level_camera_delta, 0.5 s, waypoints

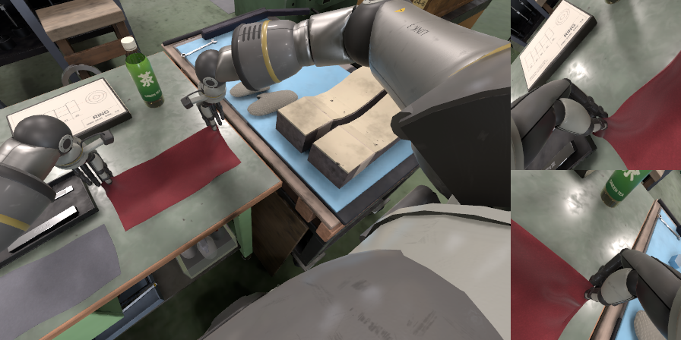R -121 504 473, 19 95 -25, -56 31 77, 0, tips 13 33 105, 18 43 106, 4 43 107, -10 38 102, -23 39 92. L -360 501 298, 18 95 -25, 56 -31 -77, 0, tips 13 -32 105, 21 -41 105, 3 -41 106, -11 -38 102, -23 -40 92. Camera 1307, 0 84 54, 100 0 0

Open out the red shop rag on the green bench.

R470536543490501493501t501521490i498486494m501492496r500501500l500501500 L469535542491500493500t501478491i495513494m501507496l500500500
